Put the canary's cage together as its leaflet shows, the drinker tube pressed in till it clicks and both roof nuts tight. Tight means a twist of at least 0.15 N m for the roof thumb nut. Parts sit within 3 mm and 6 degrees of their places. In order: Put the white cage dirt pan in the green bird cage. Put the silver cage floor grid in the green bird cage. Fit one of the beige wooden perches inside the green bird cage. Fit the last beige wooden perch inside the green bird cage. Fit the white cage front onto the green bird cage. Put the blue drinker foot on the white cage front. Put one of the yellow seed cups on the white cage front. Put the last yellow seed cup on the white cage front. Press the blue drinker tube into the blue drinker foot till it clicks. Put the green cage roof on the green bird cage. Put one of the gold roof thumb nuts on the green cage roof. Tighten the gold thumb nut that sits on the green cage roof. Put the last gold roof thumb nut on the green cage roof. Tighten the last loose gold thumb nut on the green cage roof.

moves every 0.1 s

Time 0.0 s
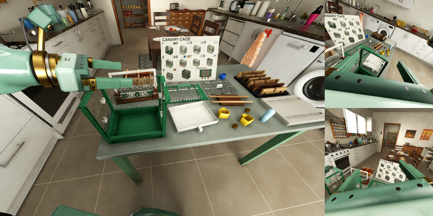C546 R557483313457508590584468543110e626534253 L472538322586530542546493412110e366553271 E510547

R500500499
L500499499
L502498497500502499500
L505497495501504498500e501500501
R500499500 L508496493501506497500e502500503
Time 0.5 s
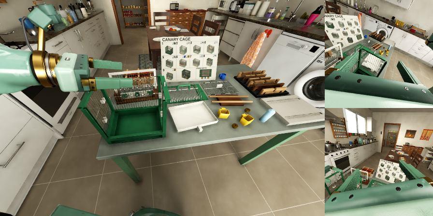C546 R557483313457508590584468543110e626534252 L473538321587529540544492410110e366554272 E510547

L510492490502508496500e502500504
L512489487502510495500e503502506
L514486485502512493500e503502507
L515483484503513490500e505502508
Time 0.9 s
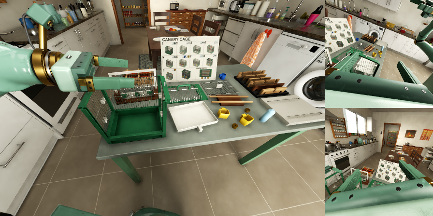C546 R557483313457508590584468543110e626534253 L478534316594521528531492405110e367554274 E510547

L515479484504513488500e504502508
L514475485504513487500e505501510
L513472487504512485500e506501511
L511469491503510483500e507500512
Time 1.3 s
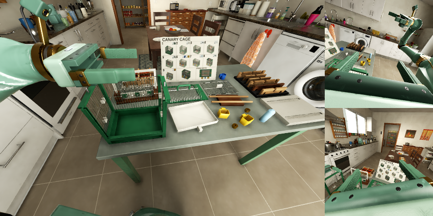C546 R557483313457508590584468543110e626534253 L484524310599502511511493401110e369554278 E510547

L509468496502507482500e507500513
L507468502502504482500e508499514
L506469509500500483500e508498514
L506472515499497484500e509496514
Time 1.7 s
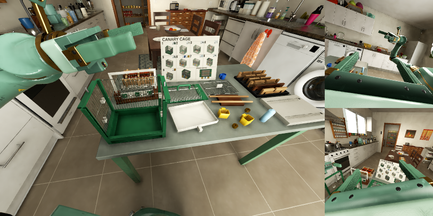C547 R557483313457508590584468543110e626534253 L487511311597477505504493400110e372553283 E510547

L507478520497494487500e510495515
L508485526496491491500e510494515
L509493530495489495500e509492514
L510500532494488499500e509490513
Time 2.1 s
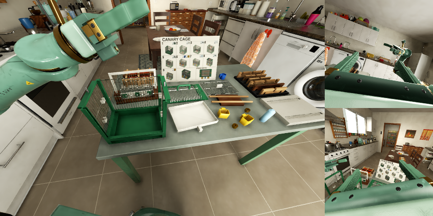C546 R557483313457508590584468543110e626534253 L490504321592465518514487402110e376550290 E510547

L512508532493488503500e509489513
L514518533493487508500e510487513
L515525529493488512500e508487511
L513528524494490515500e508487510
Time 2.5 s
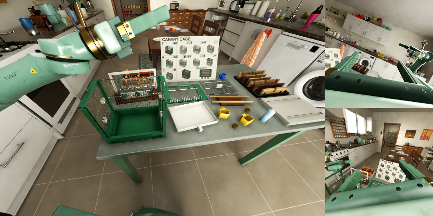C547 R557483313457508590584468543110e626534252 L496511334590476536532481407110e380546295 E510547

L512532519494492517500e508486509
L511534515495494518500e507486508
L509533510495496518500e505486506
L506532506496498518500e505487505
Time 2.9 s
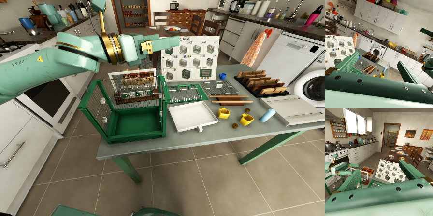C546 R557483313457508590584468543110e626534253 L500524341590501545544484412110e383540298 E510547

L505530503496499517500e505488505
L503527501497500515500e505489504
L502522499497501513500e504491503
L501517498498501511500
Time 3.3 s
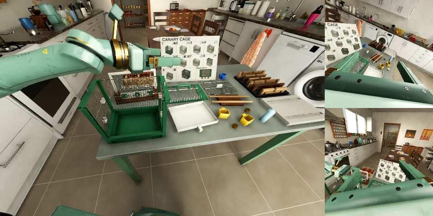C546 R557483313457508590584468543110e626534253 L502536342587522544547490412110e385536300 E510547

L500513498499501508500
L500508499499501505500
L500503499
L500500499
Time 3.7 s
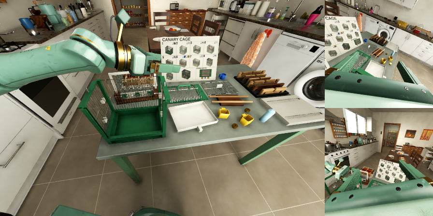C546 R557483313457508590584468543110e626534253 L502540342586530542546493412110e386535301 E510547

hold
hold
R500499499 L500498499
R499495498e500495498 L500494499e500497499
R499487497e500488494 L500487498e501491497
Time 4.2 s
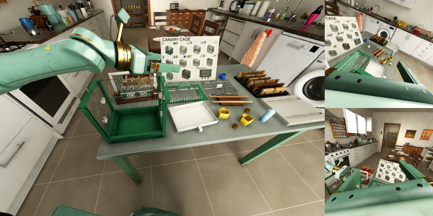C547 R557483313457508590584468543110e626534252 L502540342586530542546492412110e386535301 E510547

R499480496501500500500e500480491 L499480497501500500500e501484495
R500475496e499477492 L499474497e501480495
R500474498e497476495 L500474499e502479496
R500476500e497477495 L500476500e502479495
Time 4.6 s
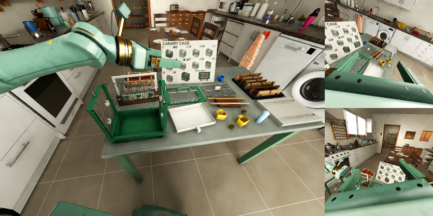C546 R557481316457507590584468543110e626532253 L503537345586529543546493412110e387535302 E510547

R500477499e498478494 L500477499e502479495
R500479499e498480494 L500479499e502480495
R500478499e498478494 L500478500e502479495
R500478500e498478494 L499478500e502479495
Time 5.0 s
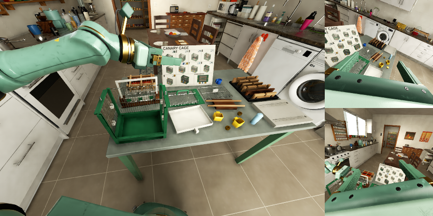C546 R558481320457507590584468543110e626532255 L503538349586529543546493412110e389535305 E510547

R500479500e498479494 L499479500e502480495
R500479500e498479494 L500479500e502480496
R500479500e498479495 L500479500e502480496
R500480501e498480496 L500480500e502482496
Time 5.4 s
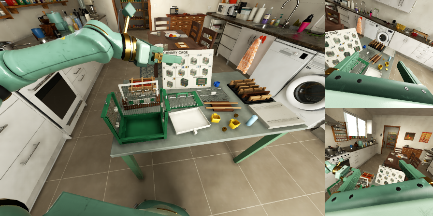C546 R559481324457507590584468543110e625533257 L504538353586529543546493412110e390536306 E510547

R500481501e498480495 L500481500e502483496
R500484501e499481493 L500484501e502484496
R500490501e500487494 L500489501499500500500e502490498
R500496501499500500500 Le502498500
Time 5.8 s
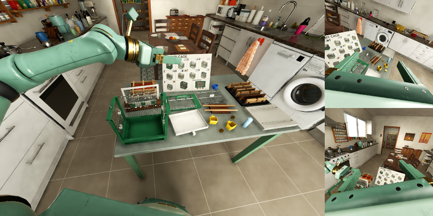C546 R560484328457507590584468543110e626534258 L505540357586530542546493412110e392539308 E510547

R500500501499500500500 L500501500
hold
hold
R500498498
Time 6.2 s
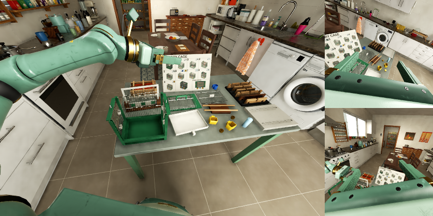C547 R560484328457508590584468543110e626534257 L505541357586530542546492412110e392539308 E510547

hold
B499496502
L500499500 B498491504
B496485507
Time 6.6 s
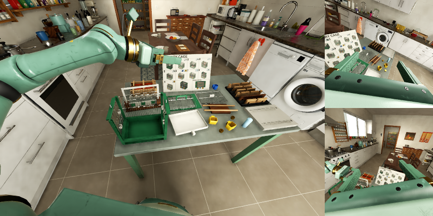C547 R560484328457508590584468543110e627534257 L505541357586530542546492412110e393539307 E510547

B495479510
B493473513
B492468515
B491463517
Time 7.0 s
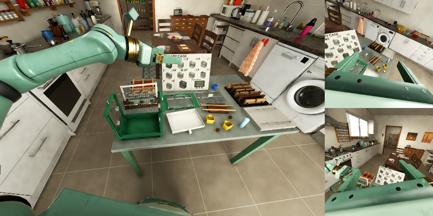C547 R560484328457508590584468543110e627534257 L505541357586530542546492412110e393539307 E510547

B490459518
B489456520
B489452522
B489450523
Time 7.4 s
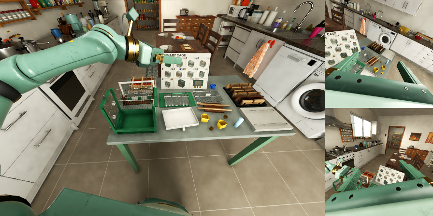C546 R560484328457508590584468543110e626534257 L505540357586530542546492412110e392539308 E510547

B488448524
B487447525
B487446525
B488446524
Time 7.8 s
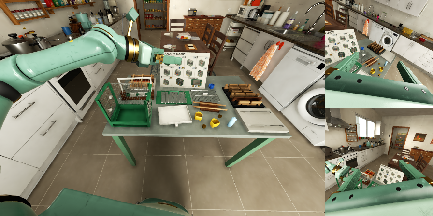C546 R560484328457508590584468543110e626534258 L505540357586530542546492412110e392539308 E510547

B488448524
B488450523
B489452522
B490455521
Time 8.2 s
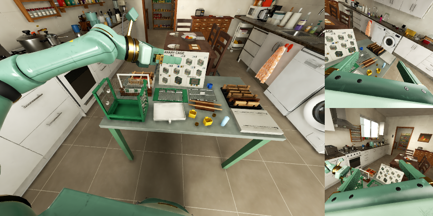C546 R560484328457508590584468543110e626534258 L505540357586530542546492412110e392539308 E510547

B490459519
B491463517
B492468515
B493473512
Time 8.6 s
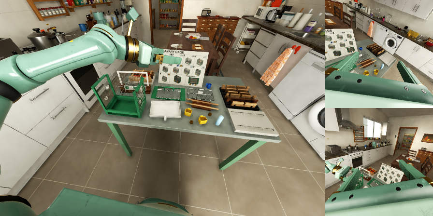C546 R560484328457508590584468543110e625534258 L505540357586530542546493412110e392539308 E510547

B494478509
B496484507
B498490505
hold
